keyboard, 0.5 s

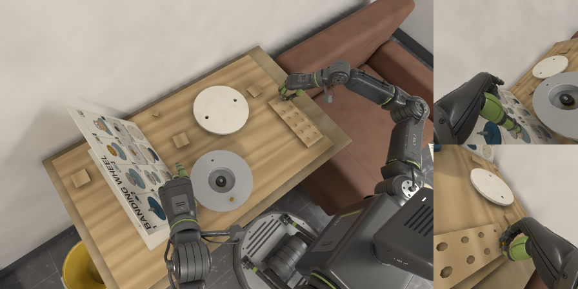R 349 858 601, -10 99 3, -96 -11 24, 2, tips 15 39 124, 24 56 125, 6 56 125, -10 42 56, -22 41 51. L -37 667 173, -10 90 42, 23 43 -87, 71, tips 15 12 123, 15 -104 124, 6 -43 74, -10 -40 67, -21 -39 60. Base. Camera 904, 7 91 41, 100 -8 0

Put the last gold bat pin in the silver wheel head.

R> a39 r31 s28 q1 x2 L> x1
